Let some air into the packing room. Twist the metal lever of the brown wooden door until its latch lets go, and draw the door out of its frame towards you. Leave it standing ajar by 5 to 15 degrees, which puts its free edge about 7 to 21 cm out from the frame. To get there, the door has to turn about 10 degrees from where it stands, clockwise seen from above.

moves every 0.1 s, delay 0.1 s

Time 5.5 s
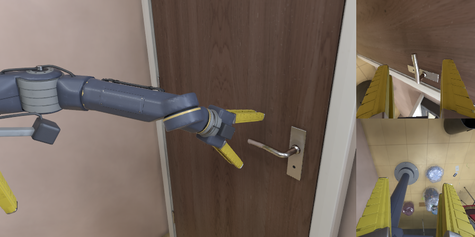C523 R438563306500600500543500410110e467521227 L542587408574555539546417530108e415540402

L514511506500499499460e510504475
L513510506501500499460e509505473
L511509505501500500460e508507472
L509506504500500500460e507508474
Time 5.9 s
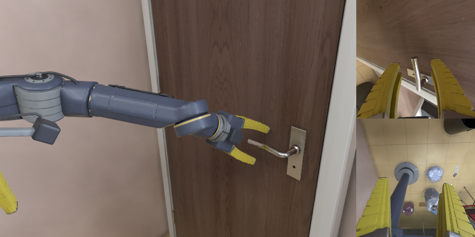C523 R438563306500600500543500410110e467521227 L547592411574555540546416530069e419542390

L506505502500500500460
L504504502500500500460
L502503502500500500460
L501501500499500499466
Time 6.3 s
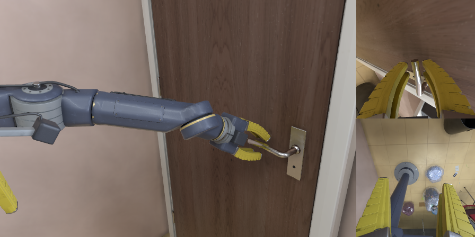C523 R438563306500600500543500410110e467521227 L549593412574555539546417530020e421545383

L500502500497500498500
L500506499495500497500
L499509498492500495500
L498513496488500493500
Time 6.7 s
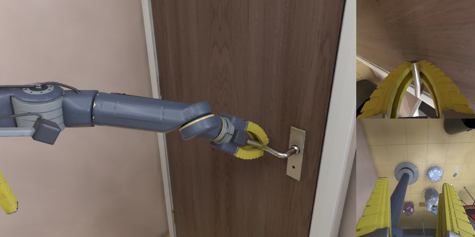C523 R438563306500600500543500410110e467521227 L550595412577553535541416536008e420546386

L498516495486500492500
L499518493484500491500
L500518492484499491500
L501518491484499491500
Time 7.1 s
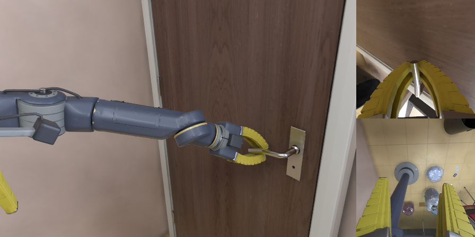C523 R438563306500600500543500410110e467521227 L551600411585548523529422555007e417552391

L501518489484500491500
L501517488484500491500
L500516487486500492500
L498508489492500495500e495509506
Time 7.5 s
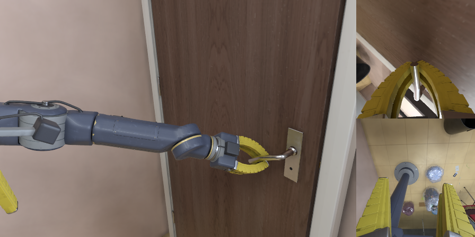C523 R438563306500600500543500410110e467521227 L552606407591539513519433572000e415560390

L493502494498501499500e492497524
L486497498505502503500e489488539
L481492500511503506500
L478487501514504508500
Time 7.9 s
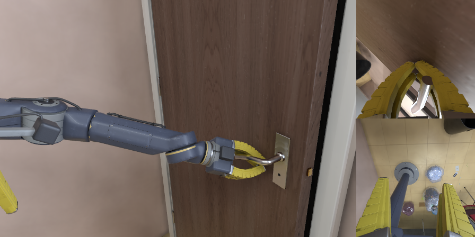C523 R438563306500600500543500410110e467521227 L546605405590541513523429567000e411556404

L478485501515504509500
L481485501516503509500
L482485500517503510500
L484487499516503509500
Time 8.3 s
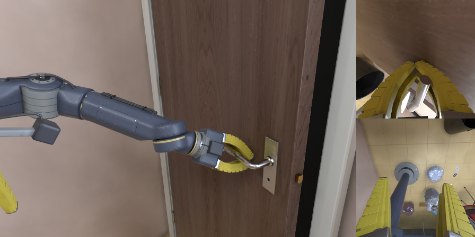C523 R438563306500600500543500410110e467521227 L537599405585550520536419547000e408542413

L486491497514503508500
L488494497512502507500e503475499
L489495497509502505500e502476499
L489497496506502503500
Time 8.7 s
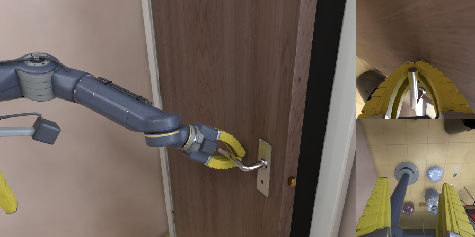C523 R438563306500600500543500410110e467521227 L532596403581553526546416530000e409531414

L490498497505501503500
L491499498504501502500
L492499497502502501500
L493500498501502501500
